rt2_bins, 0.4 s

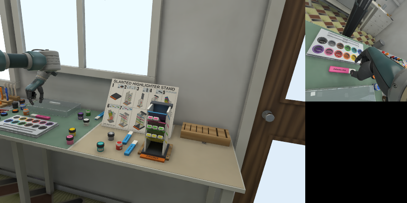R 510 -57 105, -1 -8 -100, -94 34 -2, 18, tips 15 24 124, 15 70 126, 6 44 74, -10 41 66, -22 39 60. Base. Camera -439 -967 542, 93 19 -32, 23 -97 8

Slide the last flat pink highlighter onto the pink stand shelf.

0 135 155 99 131 130 183 208 128 128 128 128 128 128 128 128 128 128 128 128 128 128 128 128 128 128
